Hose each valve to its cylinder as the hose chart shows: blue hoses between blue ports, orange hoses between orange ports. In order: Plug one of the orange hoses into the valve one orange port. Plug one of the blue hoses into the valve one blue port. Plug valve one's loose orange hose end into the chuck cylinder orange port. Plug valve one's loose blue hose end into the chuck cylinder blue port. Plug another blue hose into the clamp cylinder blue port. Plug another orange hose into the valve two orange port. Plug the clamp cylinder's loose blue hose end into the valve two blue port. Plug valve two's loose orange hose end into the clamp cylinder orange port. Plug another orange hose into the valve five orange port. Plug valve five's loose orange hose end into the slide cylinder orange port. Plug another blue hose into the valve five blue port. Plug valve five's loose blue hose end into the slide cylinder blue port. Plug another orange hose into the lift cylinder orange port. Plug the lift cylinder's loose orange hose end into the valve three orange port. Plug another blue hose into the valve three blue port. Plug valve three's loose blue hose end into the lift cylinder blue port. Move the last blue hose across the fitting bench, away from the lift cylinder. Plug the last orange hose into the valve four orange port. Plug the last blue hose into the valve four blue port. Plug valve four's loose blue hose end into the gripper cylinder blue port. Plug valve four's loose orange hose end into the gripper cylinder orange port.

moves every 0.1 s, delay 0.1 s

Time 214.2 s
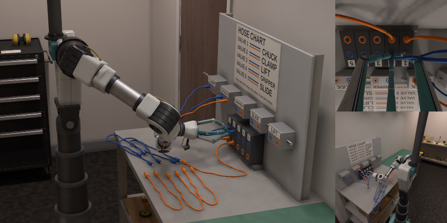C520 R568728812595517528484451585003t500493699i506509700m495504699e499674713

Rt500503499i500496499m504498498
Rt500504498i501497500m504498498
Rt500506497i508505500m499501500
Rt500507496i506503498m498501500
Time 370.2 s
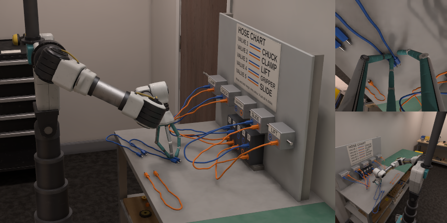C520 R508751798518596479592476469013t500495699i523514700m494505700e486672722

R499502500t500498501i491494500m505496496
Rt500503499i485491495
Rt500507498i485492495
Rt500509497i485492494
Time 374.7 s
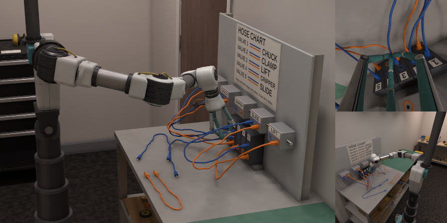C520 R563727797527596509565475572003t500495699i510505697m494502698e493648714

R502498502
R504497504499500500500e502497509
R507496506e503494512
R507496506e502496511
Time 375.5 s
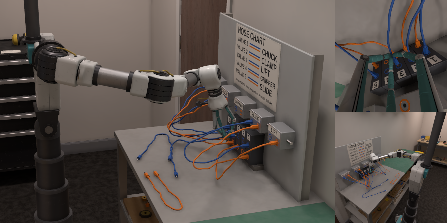C520 R566727798527596508565476572003t500495699i510505697m494502698e494646718

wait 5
R501500501
R502501501
R503502501
R502502501
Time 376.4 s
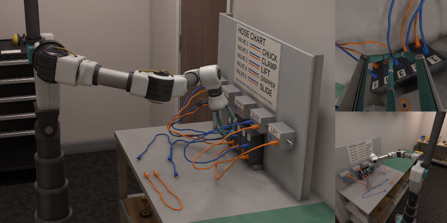C520 R567727799527596508565476572003t500495699i510505697m494502698e494646718

R502501501
R502501501
R503499501
R503497502i485493494
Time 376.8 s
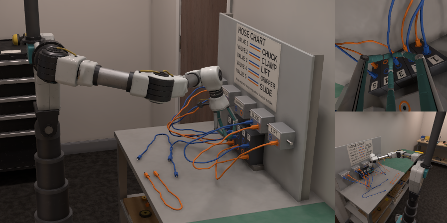C520 R568728799527596508565476572003t500494699i510505697m494502698e494647719

R504495502i485493494
R505494502
R507495502i485493494
R508495502
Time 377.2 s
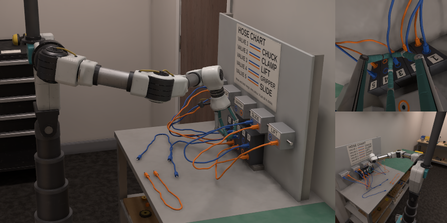C520 R569728799526596508565476572002t500493700i509503697m494501698e494647720

R507496502i484494493
hold
Ri483496493
Ri482498493
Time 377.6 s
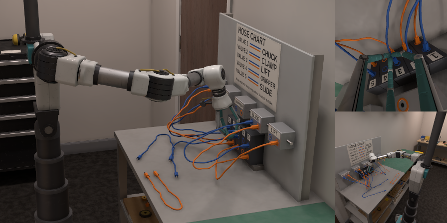C520 R571727799526596508565476572003t500492700i509502697m495500698e495646722

Ri481500493
R502498501500499498500t500495500i502504503m494507502
R501499501501498494500t500490499i507508503m489511502
R498500500502495488500t500490499i509508504m488512502
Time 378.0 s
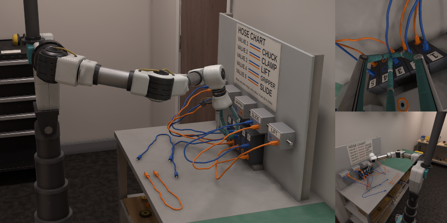C520 R571727799526596508565476572004t500490700i508503697m494500698e495646722

R493503499502492481500t500495500i507506502
R489503498503489474500t500500501i501500500m499500500
R487505498502488470500t500502500i498498499m502497500
R487506499502488468500m503497500e485526462
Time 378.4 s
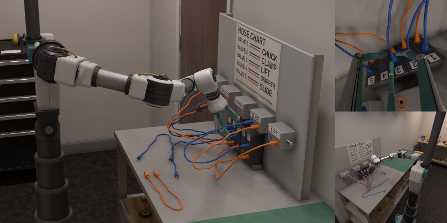C520 R571727799544589512553463576027t500482699i517511701m483511700e493650712

R488506500501488468500t500501500
R489506501500489467500
R490506500499490467500
R492507500498492466500
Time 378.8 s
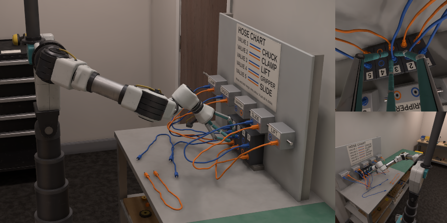C520 R570728799571567521525448582021t500483700i515509700m485509700e487659701

R493507499497493466500e483536496
R494507500496494466500e485533502
R495506500497495471500e489526506
R496505501497497477500
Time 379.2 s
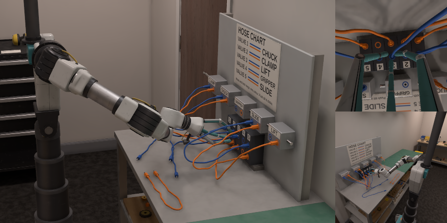C520 R569728799590536526497447585021t500483700i515509700m485508700e482671699

R497502501499498486500
R498500501499499493500
hold
hold
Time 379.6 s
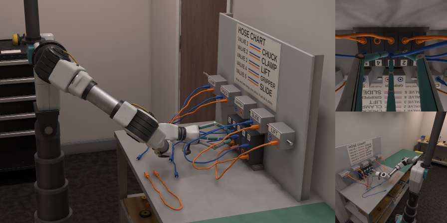C520 R568729799594518528484451586021t500483700i515509700m485508700e479677701

hold
hold
Rt500508500i492495500m509495500
hold
Rt500508500i493496500
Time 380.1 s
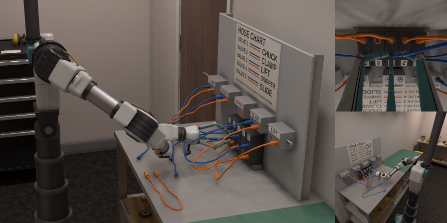C520 R568729799594518528483451586011t500488700i511506700m490506700e479677701

hold
hold
hold
Ri497498499
hold
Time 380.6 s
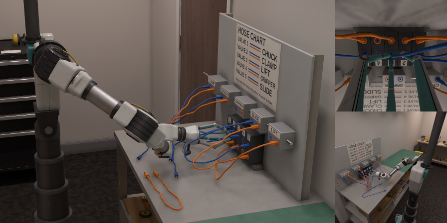C520 R568729799594518528484451586005t500492700i509505700m493504700e479677701

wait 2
R502498502500500499500
R505498503
R509497503
R512496503m503499499
R514496502t500502499i496498499m504498499
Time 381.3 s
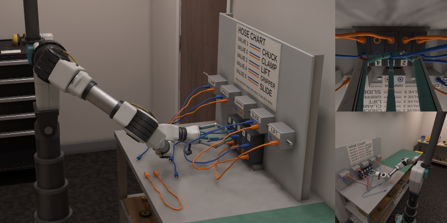C520 R570728800594517528483451586004t500492700i509504700m494504699e480677701

R515495502t500504499i491498498
R516496502t500507498i486497497m500500502
R517496502t500509497i484498496m500500503
Rt500511497i482499495m499500503
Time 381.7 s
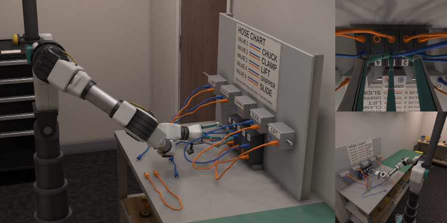C520 R572727800594517529483451585003t500492700i511505701m497502697e480676702

Rt500511496i481499494
R513497501
R513497501501501499500
hold
hold
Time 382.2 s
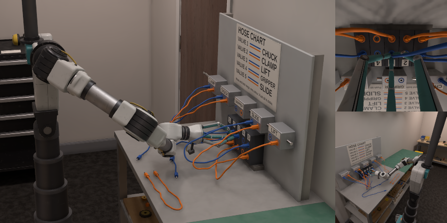C520 R572728800594517529483451585002t500493700i510506700m497503697e480676702

hold
R508498501
R502500501
R497501501
R493502501e500500500
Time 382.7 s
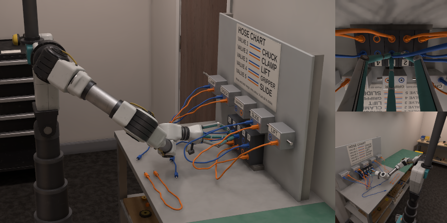C520 R572728800594517529483450585002t500494699i508508700m497503698e480677702

Re500499500
R495501502t500498501m497499501
Rt500495501
Rt500496501m501501499
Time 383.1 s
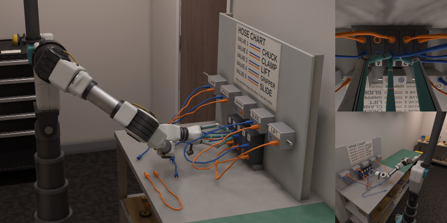C520 R571728800594516528483450585003t500494700i496509697m492501701e480677702

Rt500500499m503502499
Rt500501500i514498502
Ri513497501
Rt500501500i513498501
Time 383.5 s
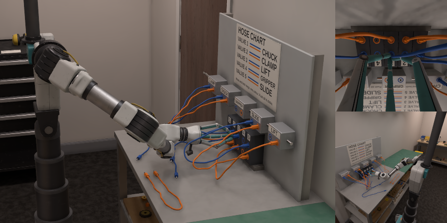C520 R570728800594516528483450585003t500492700i500508697m492502700e480677702

Ri514499501
Ri513502502
Rt500503499i512505501
Rt500502500i509506501m502500499
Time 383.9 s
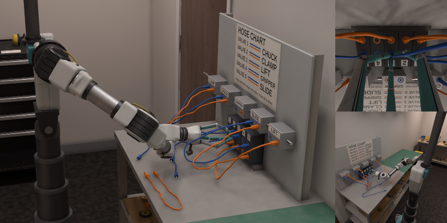C520 R570729800594517528483450585009t500492700i516508699m493503700e480677702

Rm503500499
Ri502502500m504500498
Rt500502499m505499498
Rm506498498
hold
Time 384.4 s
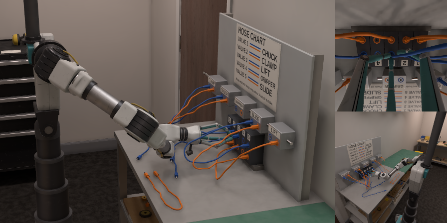C520 R570729800594517528483450585014t500493700i523513699m494504699e480677702

Rt500502498m506497498
Rm506496498
Rt500503499m506496499
R498498500t500501500m505495499
R497496499499500501500t500501501
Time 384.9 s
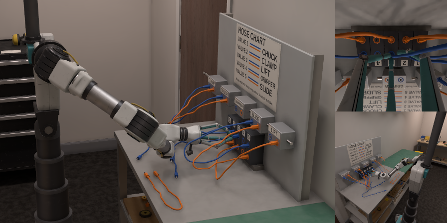C520 R570728800594516528483450585014t500493699i523513699m495503700e480677702

R495490497
R492484495499501501500t500501500m504496497
R486477494500503503500m500500498
R480474495499506506500m499501499
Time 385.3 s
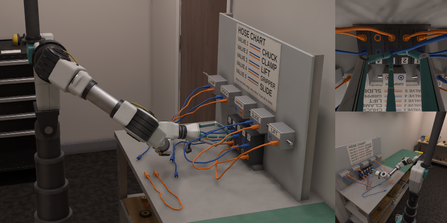C520 R569725799594518528484451586013t500492700i523513699m496502699e480675700

R473474496496509513500m499501500e505486494
R467477496491510519500m499500501e509482498
R463481494484506525500e512474498
R461485492479501528500e513468496
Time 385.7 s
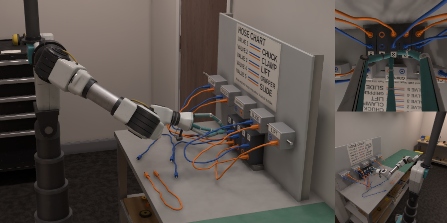C520 R560719796592535518500455589014t500493700i523514699m494503700e481671697

R462487489476494529500e513461493
R462490488475489530500
R464493486477486530500
R464494485479486530500
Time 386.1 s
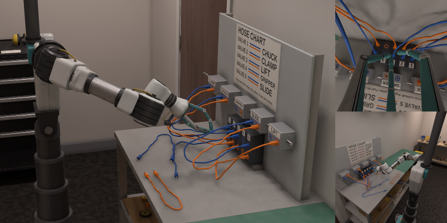C520 R546717792574567509504482598014t500493700i523514699m494503700e485660695

R465495482484491529500
R465495481489497527500
R465496479496509524500e501482494
R467497478500521520500
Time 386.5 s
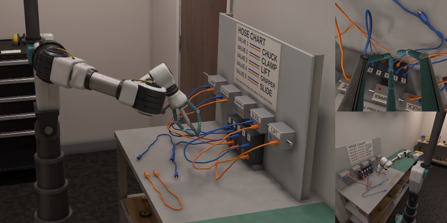C520 R532717785547588502497499600014t500493700i523514699m494503700e487649693

R471499479504531514500
R475500482505537509500
R479503485506539504500
R482505486505540502500
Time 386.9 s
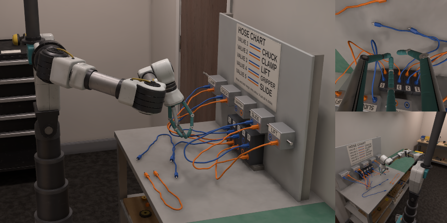C520 R522718777532595493533496594014t500493700i523514699m494503700e487647692

R485507488505541500500e498510500
R487508489505541499500e498510501
R488509491505541497500e498511502
R489511492504540496500
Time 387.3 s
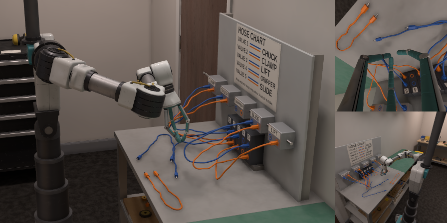C520 R517721772526595485573490568014t500493700i523514699m494503700e486651692

R490513493504540496500
R492514494504541495500e499509503
R493515494503541495500e501502504
R493515494503541495500e502500505
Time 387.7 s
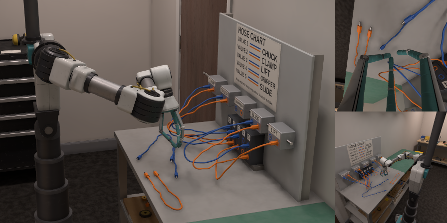C520 R513725769522595478595484525014t500493700i523514699m494503700e486656694

R494516494503540495500e502498504
R494517494503540494500e501501503
R495517495503540494500e499506503
R495518496503541495500e497512502
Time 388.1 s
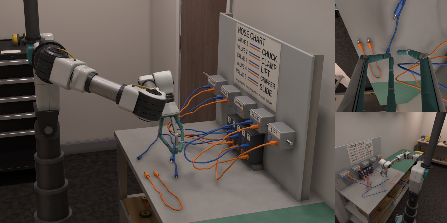C520 R511731766516595472595477478014t500493700i523514699m494503700e487655696

R496518496504541496500
R497519496504539496500
R498516497504531497500
R499512499504522498500
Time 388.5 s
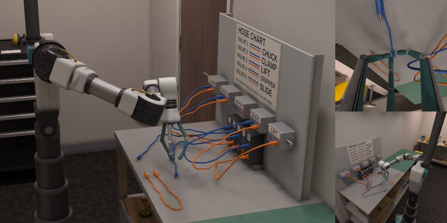C520 R510738765507595471573475436014t500493700i523514699m494503700e485660697

R499506500503512499500
hold
hold
hold
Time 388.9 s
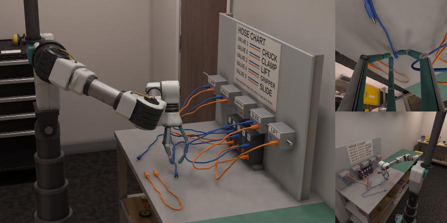C520 R510741765504596473562477425014t500493700i523514699m494503700e484663696

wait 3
R500503499499502500500
R501509498499504499500
R501516496499506499500
R502521496500507499500
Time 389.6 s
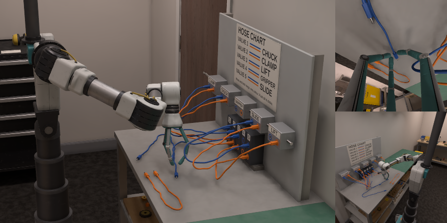C520 R510743764503596472560476424014t500493700i523514699m494503700e484663696

R501521496500506500500
R500519498
R499514499
R499509500e499501498
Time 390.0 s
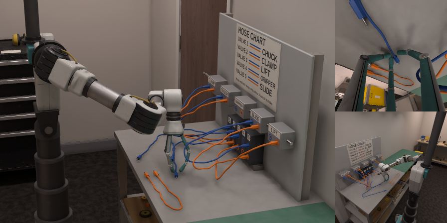C520 R510750763502596472555476420014t500493700i523514699m494503700e483667696

hold
hold
R500502500t500497501
Rt500496502
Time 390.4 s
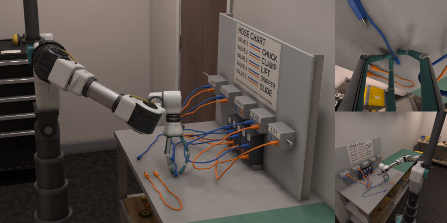C520 R510751763502596472555476420013t500495699i523514699m494504700e483667696

Rt500495503
Rt500498502i492495501m506496496
Rt500503499i485491495
Rt500506497i485491495
Rt500509496i485491494
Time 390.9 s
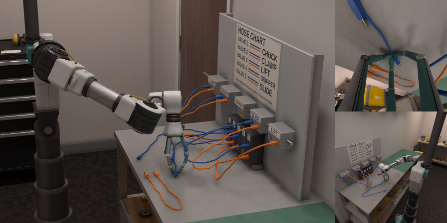C520 R510751763502596472555476420004t500496699i513508697m496504698e483667696

Rt500510496i487492495
Rt500512496i487491495
Rt500513495
Rt500509497i487491495
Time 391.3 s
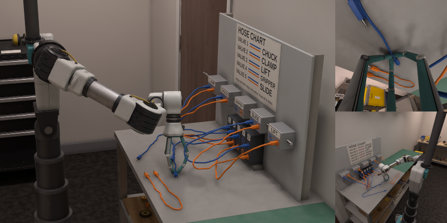C520 R511752763502596472555476420003t500497698i511508697m495505698e483667696

Rt500503499
Rt500502500
hold
Rt500504499
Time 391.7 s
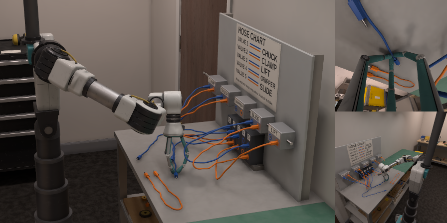C520 R511751763502596472555476420003t500497698i511507697m495504698e483667696

Rt500506498
Rt500507498
Rt500509497
Rt500510496
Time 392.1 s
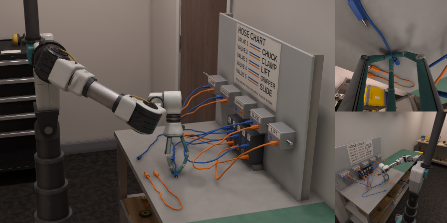C520 R511751763502596472555476420003t500497698i511508697m495504698e483667696

R496499497t500511496
R492496494t500512495
R487490488500499500500t500507498
R484485481500497500500t500503499
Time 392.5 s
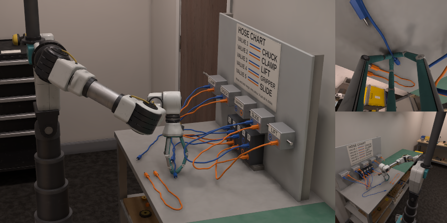C520 R509751762502596472555476420003t500497698i511508697m495504698e482667695

R483484470500495500500t500502499
R485485459500492500500t500502499i486491494
R491489448500489500500
R500491440500485500500e473476446
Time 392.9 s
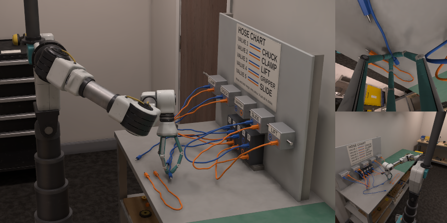C520 R505746751504596473560476424003t500495699i511506697m494503698e479664685

R510495436499481500500e470473446
R520496435499478500500
R528498438500476500500
R534498442500475500500
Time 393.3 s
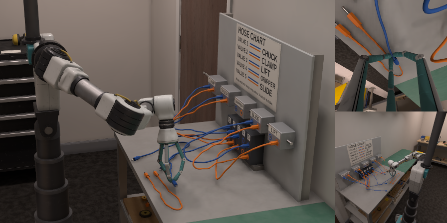C520 R509745729510596474576476440003t500495699i511506697m494503698e469656667

R543499450500474500500
R552498460499472500500
R560497472499471499500
R563495482500471499500
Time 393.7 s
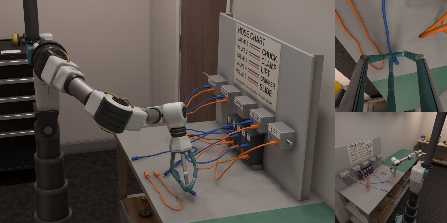C520 R525745712517596478591476466003t500495699i511506697m494502698e461650657

R561490493500472499500e511493508
R556483501500473499500
R544469506500474499500
R531456507500476499500
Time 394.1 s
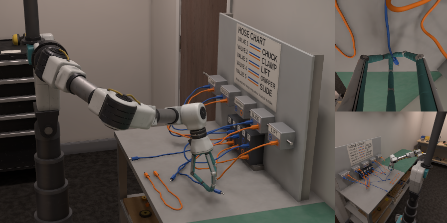C520 R546742710523596485597476498003t500495699i511506697m494502698e464648659

R518441507500478499500
R510433506500478499500
R509430508500477500500
R511433511500476500500
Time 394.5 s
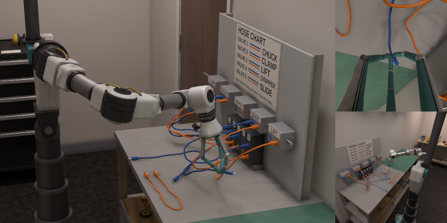C520 R554722712527596492594475524003t500495699i511506697m494502698e464642659

R517439515500473500500i486492494e509482506
R522445518500471500500
R529454520500472500500
R534464521500475500500
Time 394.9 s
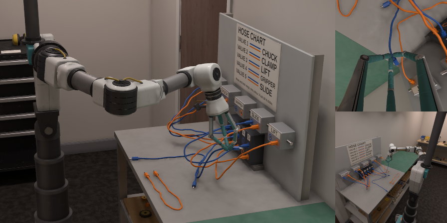C520 R560702718528596501582476552003t500495699i510506697m494502698e466636660

R539480520499481500500
R542494518499487500500
R540504515500492499500
R535508513500496499500
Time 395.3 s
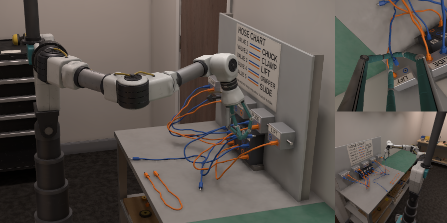C520 R574696724526596507568476569003t500495699i510506697m494502698e475634670

R525508509500498499500e516501524
R516505506
R508501503500499499500
hold
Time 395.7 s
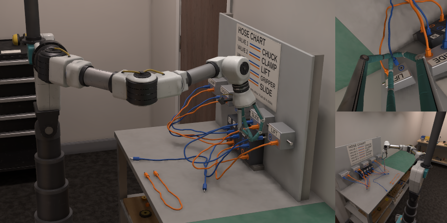C520 R583699727526596508566476571003t500495699i510506697m494502698e481635679

R499499500
hold
hold
hold
